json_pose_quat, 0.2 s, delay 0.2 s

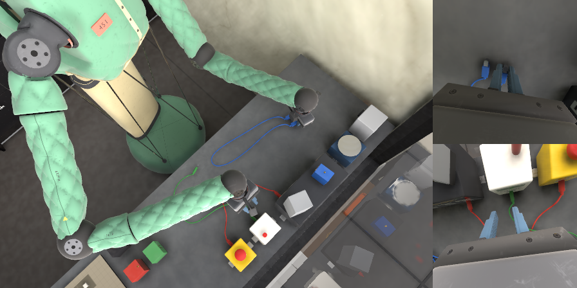R 768 -297 116, 34 -8 -94, -31 -95 -3, 33. L 794 123 23, 0 0 -100, 82 -57 0, 13. Base. Camera 825 -440 1336, -22 24 -95, 89 44 -9
{"right": {"position": [0.768, -0.297, 0.116], "rotation": [0.013, 0.971, -0.160, 0.176], "gripper": 0.033}, "left": {"position": [0.794, 0.123, 0.023], "rotation": [0.000, -0.886, -0.465, 0.001], "gripper": 0.013}, "base": [0.000, 0.000, 0.000]}

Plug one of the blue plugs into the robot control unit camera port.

{"right": {"position": [0.763, -0.240, 0.134], "rotation": [-0.045, 0.975, -0.120, 0.181]}, "left": {"position": [0.795, 0.097, 0.076], "rotation": [-0.105, -0.918, -0.380, -0.042], "gripper": 0.000}}
